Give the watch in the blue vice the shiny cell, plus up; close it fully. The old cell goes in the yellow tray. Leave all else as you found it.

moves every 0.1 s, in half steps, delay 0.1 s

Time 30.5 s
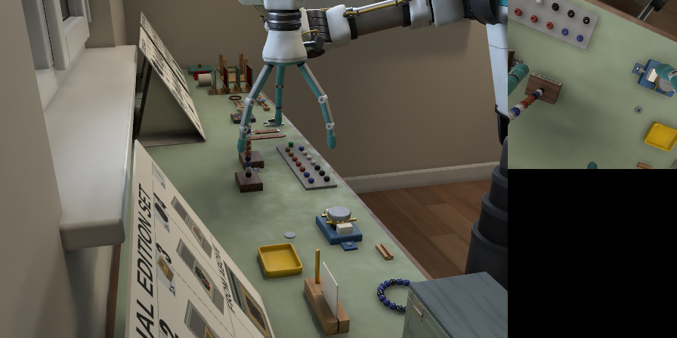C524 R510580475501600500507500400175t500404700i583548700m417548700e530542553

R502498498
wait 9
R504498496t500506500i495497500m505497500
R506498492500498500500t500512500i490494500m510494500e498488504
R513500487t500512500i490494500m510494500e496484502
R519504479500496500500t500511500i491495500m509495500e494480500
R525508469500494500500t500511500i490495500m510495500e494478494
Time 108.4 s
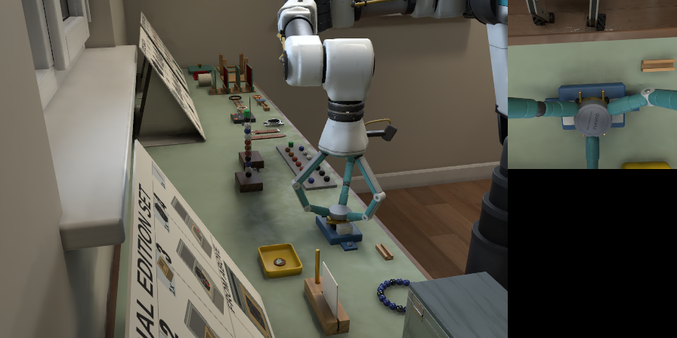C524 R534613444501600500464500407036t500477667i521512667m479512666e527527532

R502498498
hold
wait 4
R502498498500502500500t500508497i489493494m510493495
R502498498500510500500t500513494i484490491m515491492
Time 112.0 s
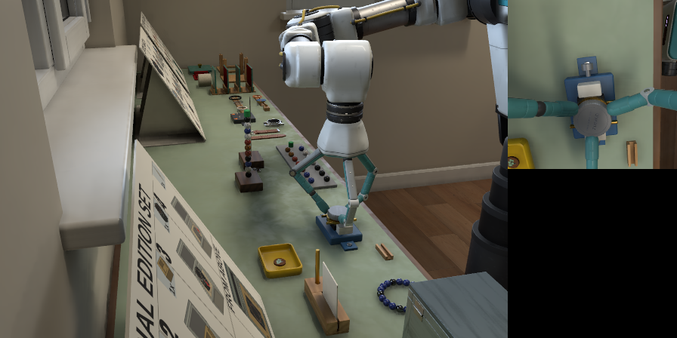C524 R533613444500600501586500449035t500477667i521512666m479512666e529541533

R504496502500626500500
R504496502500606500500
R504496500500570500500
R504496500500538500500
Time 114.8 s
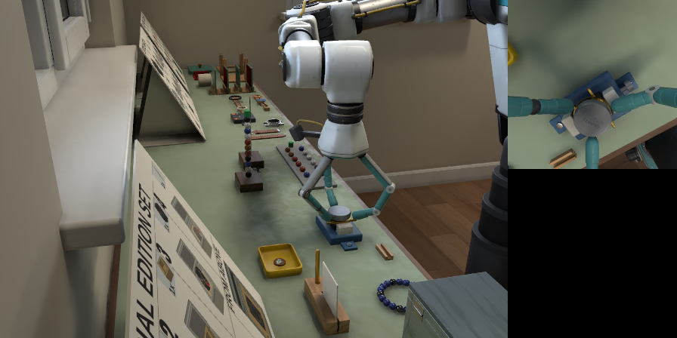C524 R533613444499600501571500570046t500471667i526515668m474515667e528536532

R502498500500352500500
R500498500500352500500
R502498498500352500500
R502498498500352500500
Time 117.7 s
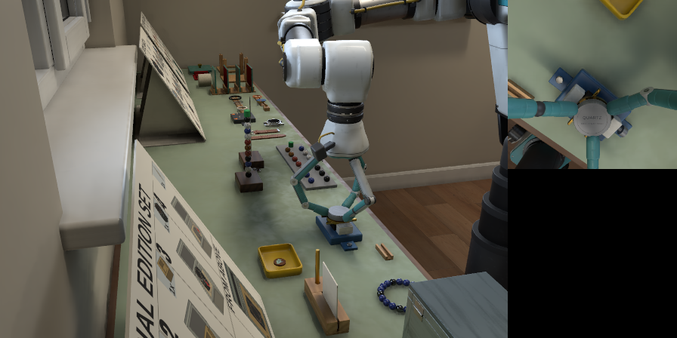C524 R533613444500600499480501598035t500476666i521512667m479512667e527533533

R502498500500636500500
R504498500500636500500
R502498498500636500500
R502498498500636500500
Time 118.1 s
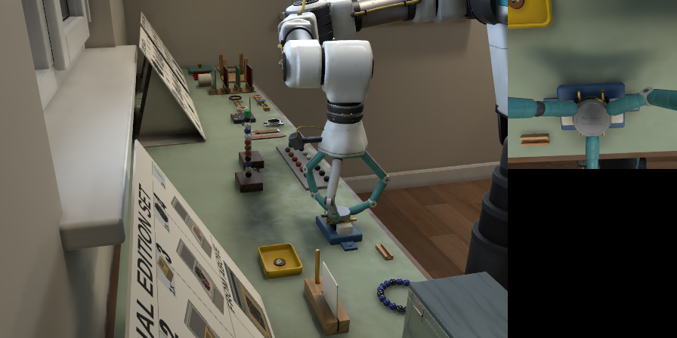C524 R533613444500600500553500585035t500476666i521512667m479512667e528535533

R502498498500636500500
R502496500500636500500
R502496500500636500500
R502496500502636500500
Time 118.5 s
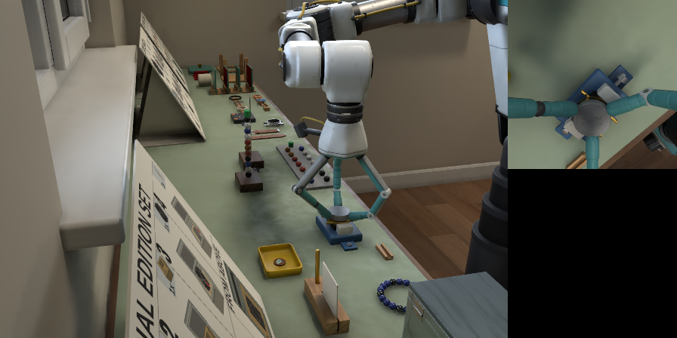C524 R533613444500600500597500525035t500476666i520512667m479512667e528538533

R502498498502636500500
R502498498502636500500m517490491
R502498498500636502500
R502498498500636502500
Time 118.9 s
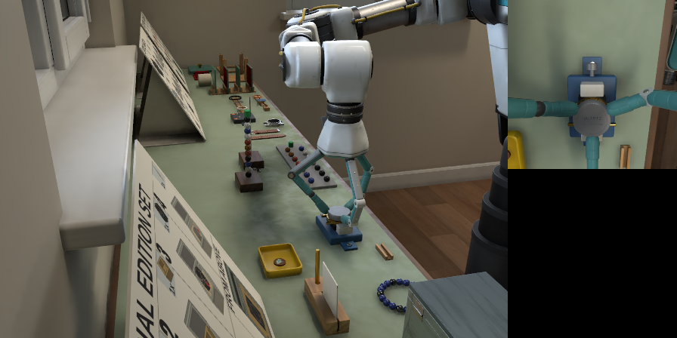C524 R533613444500600501592500460035t500476666i520512667m479513667e529540533

R502498498500632500500
R502498498500620500500
R502498498502602500500
R502498498502570500500
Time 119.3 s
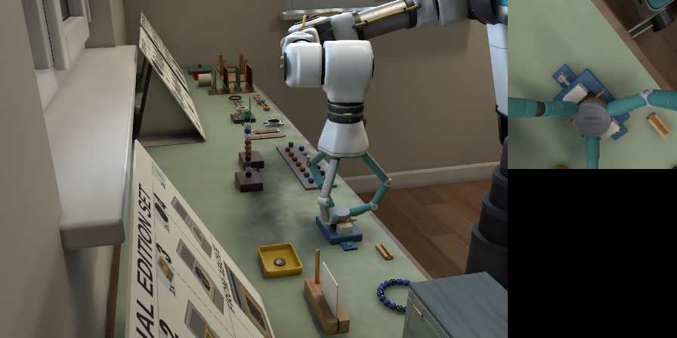C524 R533613444500600500543500410035t500476666i520512667m479513667e530544533

Rt500508497i488494494m511492494
R502498498500516500500
hold
hold
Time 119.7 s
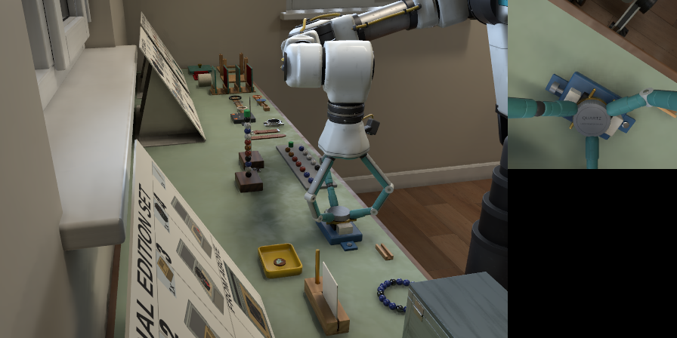C524 R534613444501600500521500402035t500476667i520512667m479512667e530546533

hold
R502498500500496500500t500505498i494497497m506496497
R502498500500488500500t500501500i499500500m501500500
R500498500500466500500t500499500i501500500m499500500
R500500498500438500500t500498500i501500500m499501500
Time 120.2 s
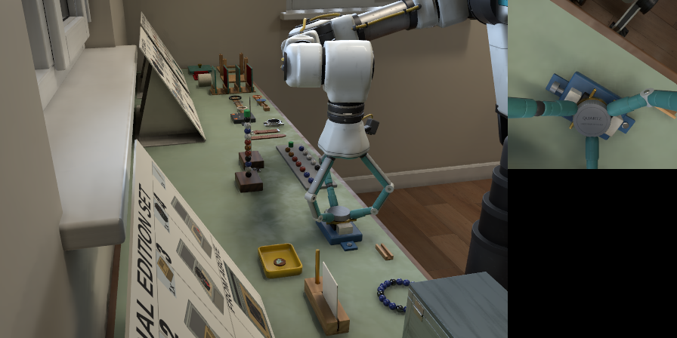C524 R534613444501600500525500403037t500475667i520513667m478513667e530546533

R500500498500406500500t500498500i502500500m499501500
R502500500500378500500t500497500i502501500m498501500
R502500500500362500500i503501500m498501500
R502500500500356500500
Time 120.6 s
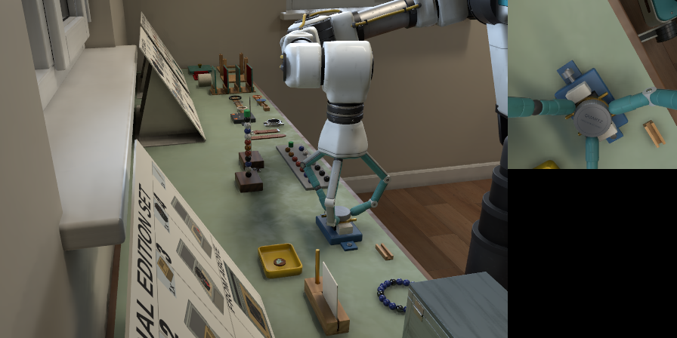C524 R533613444501600500570500428042t500472667i523514668m476514668e530543533

R502500498500354500500i502501500m499501500
R502498496500352500500
R502500498500350500500
R502498498500350502500
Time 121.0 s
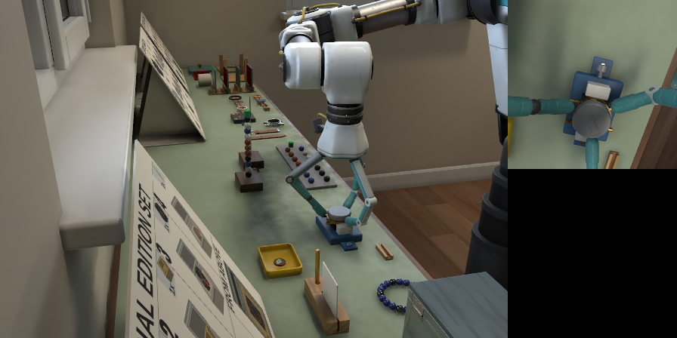C524 R533613444500600501600500502046t500471667i525515668m475515668e529540533

R502498498500352500500
R502498498500352500500t500499500
R500498498500352500500
R502498498500352500500
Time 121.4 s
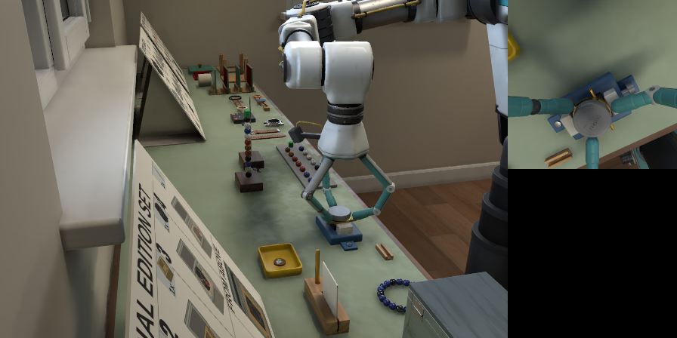C524 R533613444499600500558500581046t500470667i525515668m474515668e528535532

R502498498500352500500
R502498498500352500500
R502498498500352500500
R502498500500352500500
